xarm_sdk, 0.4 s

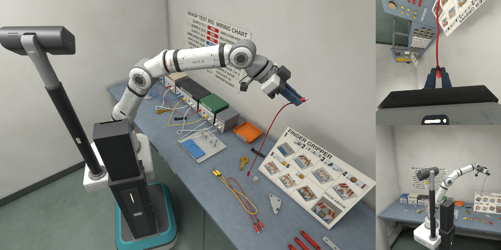R -356 -605 638, -49 -70 -52, 81 -59 2, 12. Base. Camera -780 -143 1015, 71 -19 -68, -25 -97 1
arm.set_servo_cartesian([-356.0, -605.4, 637.8, 177.3, 58.6, 51.4])
arm.set_gripper_position(97)
base.move(0.0, 0.0, 0.0)

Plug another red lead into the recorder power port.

arm.set_servo_cartesian([-355.9, -605.3, 637.5, 177.2, 58.6, 51.4])
arm.set_gripper_position(0)
base.move(0.1, 0.0, 0.0)
